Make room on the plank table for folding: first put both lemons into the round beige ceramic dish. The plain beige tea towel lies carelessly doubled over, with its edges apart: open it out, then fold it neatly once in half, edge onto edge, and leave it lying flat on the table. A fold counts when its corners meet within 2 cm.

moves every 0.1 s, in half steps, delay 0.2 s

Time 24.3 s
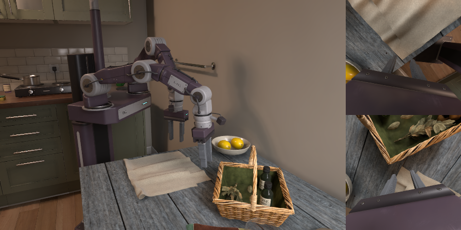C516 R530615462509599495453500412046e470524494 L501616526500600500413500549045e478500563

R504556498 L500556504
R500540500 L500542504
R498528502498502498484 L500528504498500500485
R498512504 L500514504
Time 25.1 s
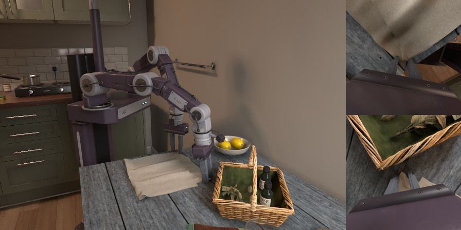C516 R531627461512599495452501412032e471535493 L502627526500600500413500549034e481509559

R498510502498500502490 L500510504500500500490
R498510500498500502490 L500510504502500500490
R498510500500498502491 L498510502502500500490
R498510498500500502494 L498510502502500500494
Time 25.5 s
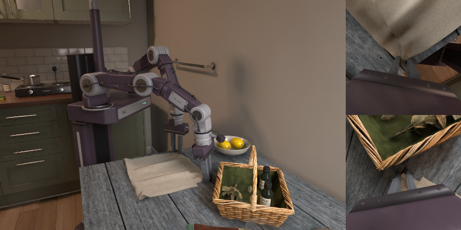C516 R531627462512599494452501412012e472535494 L502627526500600499413501549013e481509560

R498510498500500500495 L498510502502500500494
L498510502502500500493
hold
R498510500498500502500
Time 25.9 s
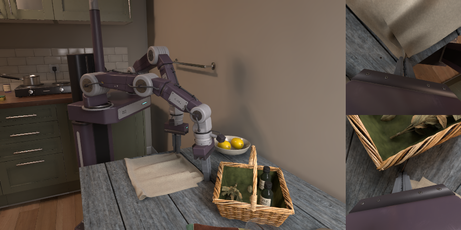C516 R531627462512599495453501412003e471535493 L502627526501600499413501549005e481509559

hold
hold
R498490496498500498500 L500490502500500500500
R498466494498500496500 L502466500498500498500
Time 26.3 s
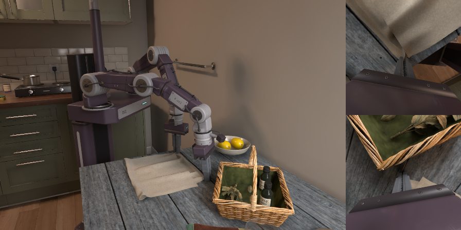C516 R531627462511599494453500412003e472535494 L502627526501600499413501549005e480509559

R498430494496500492500 L502430498496500496495
R496404496495500490500 L500406502494500494500
R496392496495500490500 L502394504494500494500
R498392496497500490500 L506392504494500494500
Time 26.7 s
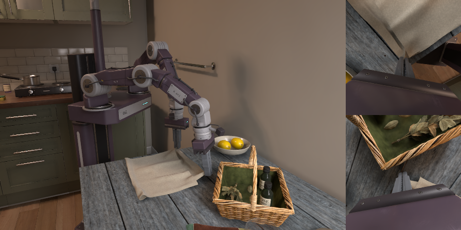C516 R531612460518598492453501412003e469520494 L502612526504600496413505549002e477498564

R504394498497500488500 L510394505494500494500
R510394501497500488500 L512394505494500494500
R512392503495500488500 L514392507494500494500
R514390507495500488500 L516392509494500492500
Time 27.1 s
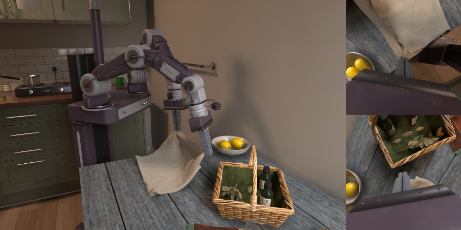C516 R532592459526596489453503412003e463504497 L504592526508599492413511549002e471485574

R515392511495498488500 L515394511494500492500
R518392509495498486500 L517394511494500492500
R520392507495500484500 L518394509494500492500
R518394509495500484500 L518392509494500492500
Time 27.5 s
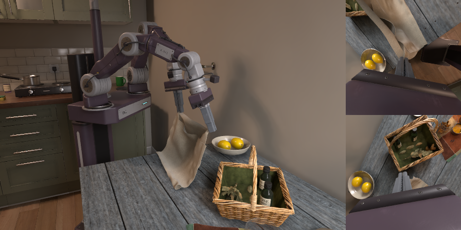C516 R536566460536592485454504411003e457493501 L508566528515598486415520548002e465476585

R518394509493500484500 L518392509492500492500
R518392509493500484500 L518392509492500492500
R518392509493500482500 L517394511492500492500
R518394509491500479500 L518394509491500489500
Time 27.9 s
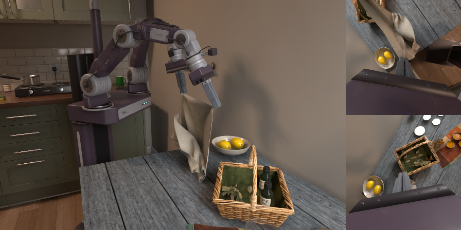C516 R540544462547586481454506411003e452486505 L512544529521596481416528547002e461472593

R520394509491500477500 L520394509491500489500
R521392511491500477500 L521392511491500487500
R527392512491500475500 L527394514491500487500
R531396514489500475500 L531396514489500487500
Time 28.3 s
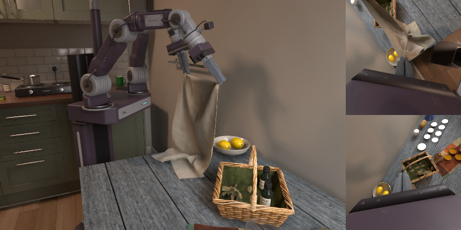C516 R544521464560576476455508411003e448482508 L517521531529592474419538544002e458470598

R535398516489500473500 L535398516489500487500
R539398516488500471500 L539398518487500485500
R539400516488500471500 L539402518487500485500
R537408516488500471500 L537410518489498485500
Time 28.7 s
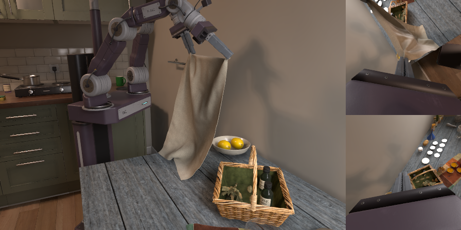C516 R551502467572563471457509410003e447481511 L523502534536587467422547541002e460470599

R531428514491500475500 L531430514491498487500
R522448507493500482500 L522450509493500490500
R510472503 L512472505
R502490502
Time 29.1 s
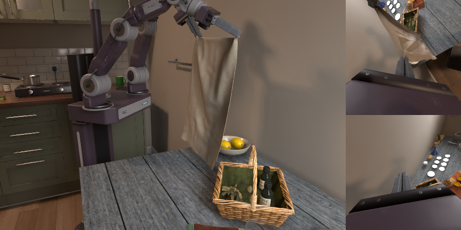C516 R558487469581549468458510410003e449481512 L530487537543581461426557537002e465472597

R500498500498500498500
hold
hold
hold
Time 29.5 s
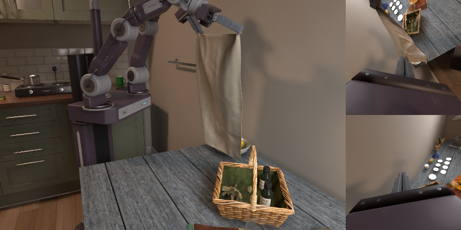C516 R558486470582547468458510410003e449481513 L531486537544581461427557537002e465472596

R484516493502500506500 L482516495502500504500
R467536484505500514500 L467536486505500510500
R447558473509500521500 L447556477509502517500
R434574466511500527500 L434572468511502521500
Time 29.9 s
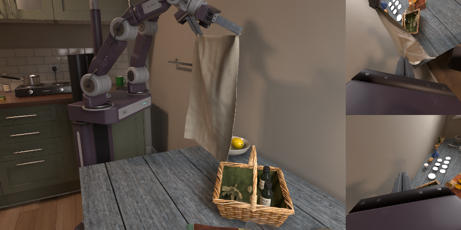C516 R555489468580551469458510410003e447480512 L528489535541583462425555538002e464472596

R426584464512500529500 L426580466513502525500
R422584466510502529500 L422582466513504525500
R420584468511502527500 L420584470511504525500
R418582469511500525500 L417584471509502523500
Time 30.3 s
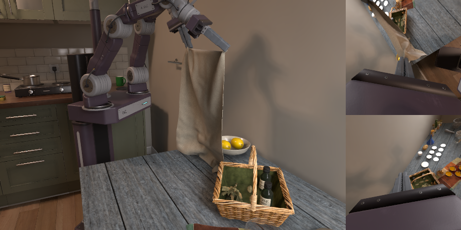C516 R541506461569567473456509410003e441477510 L514505528527591469419539543002e460471595

R418582469509500525500 L417580471509502523500
R418582469507500522500 L417580471507504522500
R418582469507500520500 L417580471507504522500
R417580471507500520500 L417580471507502522500
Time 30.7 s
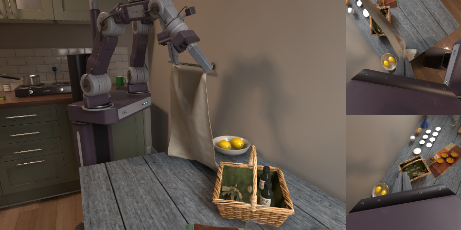C516 R525523454557579478455507411003e436475508 L497523521512596474415523546002e458471593

R417580471507502518500 L417580471507502522500
R417580471507502516500 L419580472505502522500
R419580472505500516500 L419580472505502522500
R419580474505500516500 L417580471505502522500
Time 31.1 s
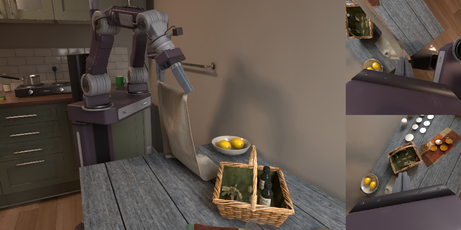C516 R508540447547586482454506411003e431475505 L481540514497598479413508548002e457473587

R419578472505500514500 L417580471503504522500
R419578472503500512500 L419580472503502522500
R421576472503502510500 L421578474501502522500
R421576474503502510500 L421578474501502522500
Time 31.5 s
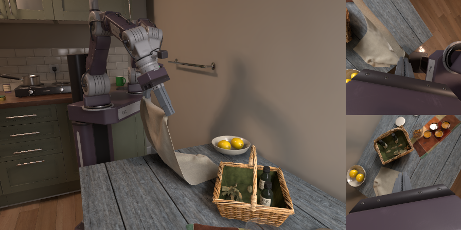C516 R491557440539591486454506411003e429476500 L464557508482597483414493550002e457477579

R423576474501500510500 L419578472501502524500
R421578472501500510500 L419580472503502524500
R421576472502502508500 L421580472501502524500
R423576472502502508500 L421578472501502526500
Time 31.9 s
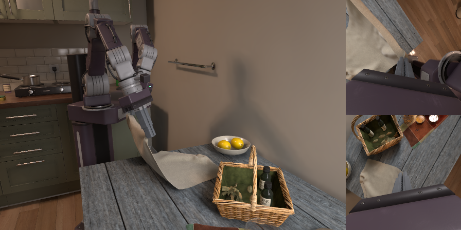C516 R475574434533594488454505411003e427480492 L447574501467593485417479551002e456485568

R423576474502500508500 L421578474498502528500
R423574472500500506500 L421578472498502528500
R421574472500500506500 L421578472498500528500
R421576472 L421578472496500528500
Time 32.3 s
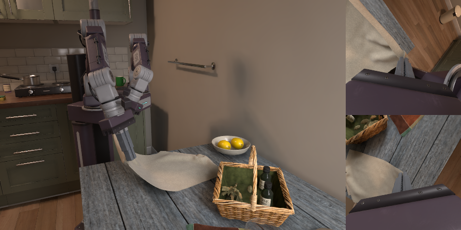C516 R459591427529595490454505412003e424486482 L431591495450586487423463552002e456497557

R423576472500500504500 L421578472494500528500
R425576472 L423578472494500528500
R429574474 L429578474494500528500
R437572479500502504500 L437576479492498528500
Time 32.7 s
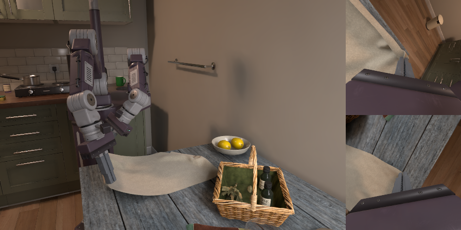C516 R443608421527596491454504411003e417496471 L415607488434574486432450554002e454516547

R451560485 L451564483493498522500
R466542490 L466546490495498516500
R482520495 L482524497
hold
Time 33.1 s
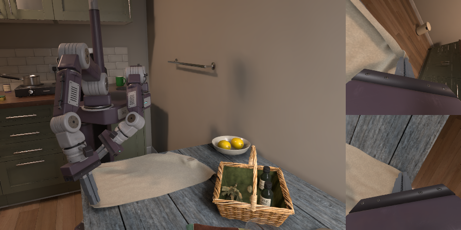C516 R432621416526596491453504412003e412506464 L404621484424563484440442556002e452535543

R500498502498500500500
hold
L500500502
hold
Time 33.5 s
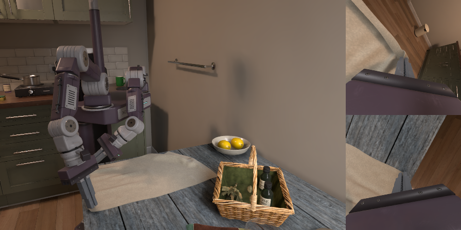C516 R431622416526596490453504412003e412507464 L404622484423562483441442555002e452536543

hold
hold
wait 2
R516482507 L514482509500500494500
R531464514 L531466516501500488500
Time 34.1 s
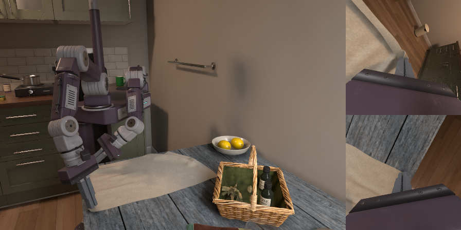C516 R431622416526596490453504412003e412507464 L404622484423562483441442555002e452537543

R551444523 L551446523501500482500
R564432530 L562432529503500476500
R572424532498500498500 L570424532503500474500
R574420530 L574422532504500472500
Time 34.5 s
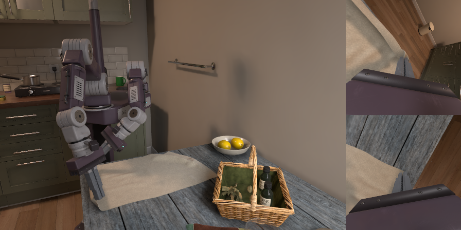C516 R441612420525596490453503412003e417498469 L413612487432571482433449554002e454519546

R574418530500500496500 L574422532501500474500
R574420532500500496500 L574422532501498474500
R576420532500500494500 L572422532501498476500
R576420532498500494500 L574422532501498476500
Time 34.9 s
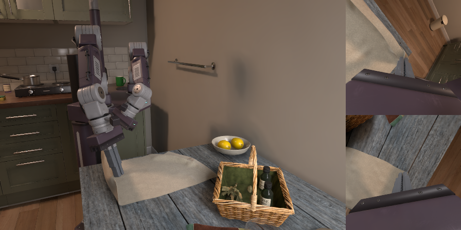C516 R456595426527596489453503412003e424488480 L429596494446582481424462553002e457499555

R576418530498498494500 L574422532501498476500
R576418532498498492500 L574422532499498478500
R576420532498500492500 L574422532499498480500
R574420532498500492500 L574422532499498480500
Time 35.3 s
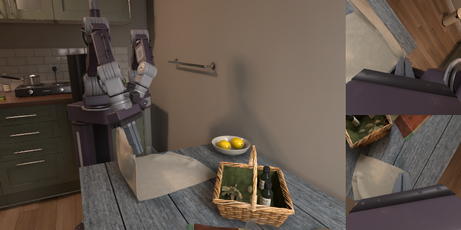C516 R473578433531594487453503412003e427481490 L445579500460590480418475552002e458486568

R576418532499500490500 L576422532497498480500
R576418530497500490500 L576420532497498480500
R576418532497500490500 L576420532497498482500
R576418532497498488500 L576420532497498482500
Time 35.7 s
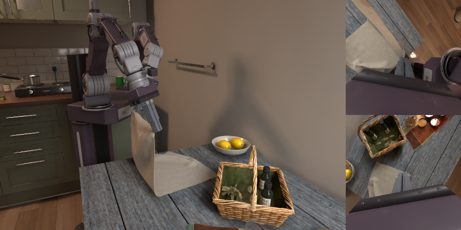C516 R490560440536592485453504412003e430477499 L463561508475594477414490551002e458478579

R576418532495498488500 L576422532495498482500
R576418530495500486500 L576422532495498482500
R576418532495500486500 L576420534495498484500
R576418532495500484500 L576418534495496484500
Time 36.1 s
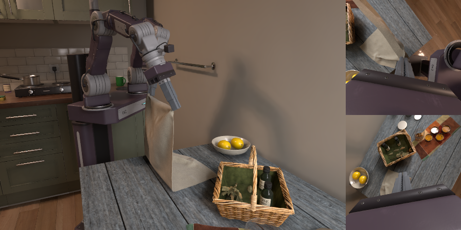C516 R507543447544588482454505412003e432475504 L479544514487595473413502549002e459473588

R576418532493500484500 L576418532493496484500
R576418532493498482500 L576422532491498483500
R574424532493498482500 L574426532491498483500
R572430530493500482500 L572432532493496486500
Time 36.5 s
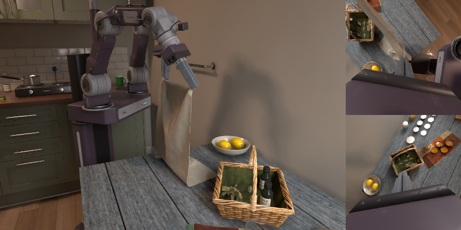C516 R521528452552583478454506411003e436476507 L493530520497595468413513547002e459471594

R569438528493500482500 L568438530493498486500
R565444528493500482500 L565446528491498487500
R559452525493500484500 L559452525491498487500
R555456525493498484500 L553456525493498490500
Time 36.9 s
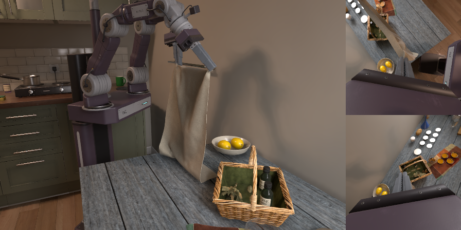C516 R536515458562575475455507411003e441478508 L508517526506592462414524545002e462471597

R551458523495498484500 L549460523493498490500
R547462519495500484500 L547464521493498490500
R541462516495500486500 L541466518492498492500
R535462516495500488500 L535464518492498492500
